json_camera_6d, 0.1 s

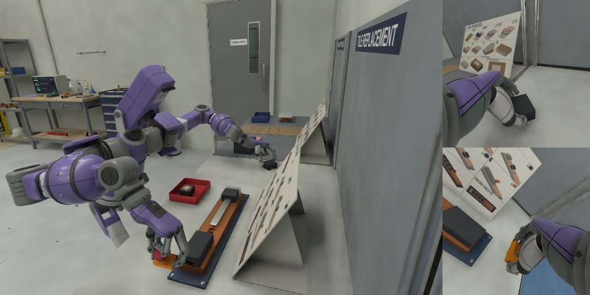R -126 253 591, -1 98 19, 94 7 -32, 45, tips 15 16 125, 24 75 126, 6 76 126, -10 43 55. L 239 67 1306, 39 92 -8, -88 35 -32, 52, tips 16 -16 124, 23 -83 126, 6 -83 125, -10 -41 65. Base. Camera 561, -5 -94 -35
{"right": {"position": [-0.126, 0.253, 0.591], "rotation": [0.331, -0.172, 0.928, 0.944, 0.072, -0.323], "gripper": 0.045, "thumb": [0.015, 0.016, 0.125], "index": [0.024, 0.075, 0.126], "middle": [0.006, 0.076, 0.126], "ring": [-0.010, 0.043, 0.055]}, "left": {"position": [0.239, 0.067, 1.306], "rotation": [0.268, -0.192, -0.944, -0.882, 0.345, -0.321], "gripper": 0.052, "thumb": [0.016, -0.016, 0.124], "index": [0.023, -0.083, 0.126], "middle": [0.006, -0.083, 0.125], "ring": [-0.010, -0.041, 0.065]}, "base": [0.000, 0.000, 0.000]}

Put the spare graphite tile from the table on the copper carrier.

{"right": {"position": [-0.126, 0.252, 0.591], "rotation": [0.331, -0.172, 0.928, 0.944, 0.072, -0.323], "gripper": 0.030, "thumb": [0.017, 0.039, 0.120], "index": [0.022, 0.064, 0.124], "middle": [0.005, 0.065, 0.123], "ring": [-0.010, 0.044, 0.055]}, "left": {"position": [0.244, 0.080, 1.305], "rotation": [0.269, -0.192, -0.944, -0.881, 0.346, -0.322], "gripper": 0.067, "thumb": [0.015, -0.006, 0.125], "index": [0.024, -0.088, 0.126], "middle": [0.006, -0.087, 0.125], "ring": [-0.010, -0.041, 0.066]}, "base": [0.000, 0.000, 0.000]}
